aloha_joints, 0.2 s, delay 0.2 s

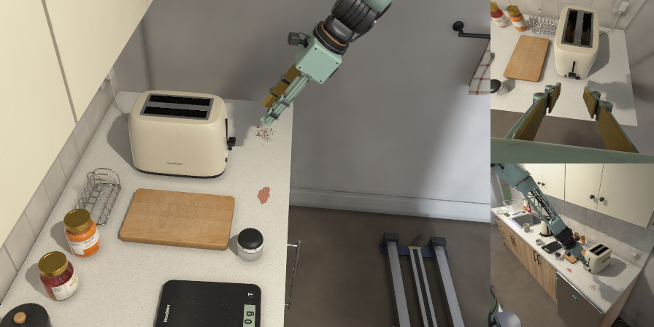R joints 36 29 117 68 19 -99, 734 -390 205, 52 -1 -85, 0 -100 1, 62. Torso joints 195. Camera 706 645 925, 7 -74 -66, -99 -10 2
[0.634, 0.508, 2.043, 1.192, 0.334, -1.735, 0.36, 0.195]

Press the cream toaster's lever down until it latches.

[0.642, 0.497, 2.044, 1.129, 0.353, -1.680, 0.45, 0.195]
